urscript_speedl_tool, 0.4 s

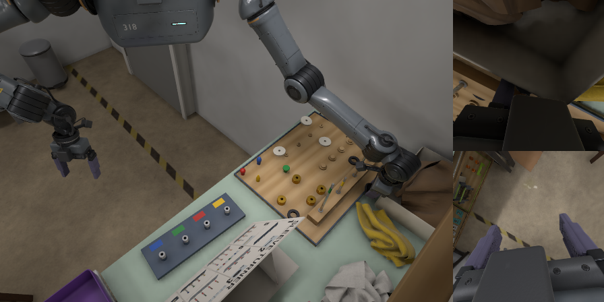R -481 739 528, -2 97 -25, -100 0 8, 94. L 484 853 524, 5 97 24, -55 23 -80, 39. Base. Camera 1632, -2 77 64, 100 2 0

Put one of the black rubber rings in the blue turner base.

speedl(in_tool([0.000, 0.000, 0.000, 0.00, 0.00, 0.00]), a=5) # right
rq_move(0) # right
speedl(in_tool([0.000, -0.003, -0.138, -0.01, 0.05, -0.01]), a=5) # left
rq_move(177) # left
set_base([0.000, 0.000, 0.000])
